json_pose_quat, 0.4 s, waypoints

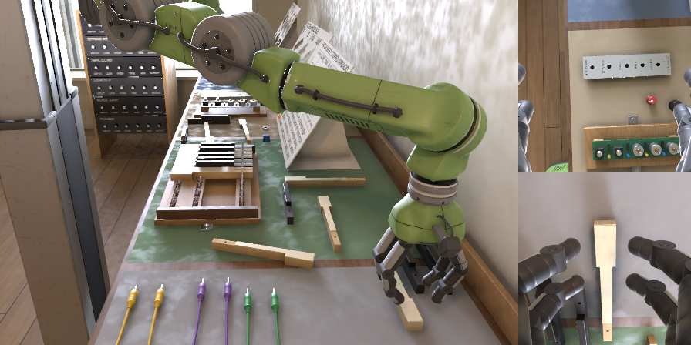R 533 -537 58, 0 1 -100, -100 10 0, 38, tips 18 -27 146, 18 27 146, -18 27 147, -18 -27 146. L 283 654 262, 9 52 -85, 99 -17 0, 126, tips 18 74 147, 18 -74 147, -18 -74 147, -18 74 147. Base. Camera 243 -1036 486, 12 90 -42, 99 -13 0
{"right": {"position": [0.533, -0.537, 0.058], "rotation": [0.001, -0.671, 0.741, 0.003], "gripper": 0.038, "thumb": [0.018, -0.027, 0.146], "index": [0.018, 0.027, 0.146], "middle": [-0.018, 0.027, 0.147], "ring": [-0.018, -0.027, 0.146]}, "left": {"position": [0.283, 0.654, 0.262], "rotation": [0.176, -0.735, -0.620, -0.210], "gripper": 0.126, "thumb": [0.018, 0.074, 0.147], "index": [0.018, -0.074, 0.147], "middle": [-0.018, -0.074, 0.147], "ring": [-0.018, 0.074, 0.147]}, "base": [0.000, 0.000, 0.000]}

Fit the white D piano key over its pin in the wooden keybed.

{"right": {"position": [0.532, -0.539, 0.018], "rotation": [0.001, -0.670, 0.742, 0.003], "gripper": 0.039, "index": [0.018, 0.028, 0.147]}, "left": {"rotation": [0.176, -0.736, -0.620, -0.209]}}
